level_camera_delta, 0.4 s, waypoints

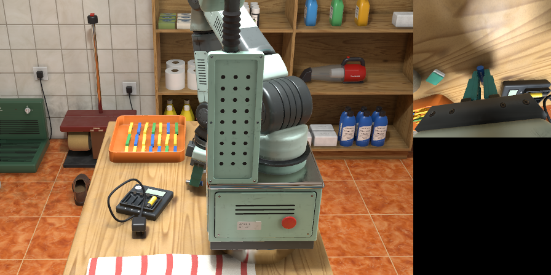R -27 881 1415, -22 97 4, -18 0 -98, 13. Camera 914, 0 46 89, 100 -1 0

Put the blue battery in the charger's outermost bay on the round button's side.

R449455476500452493487
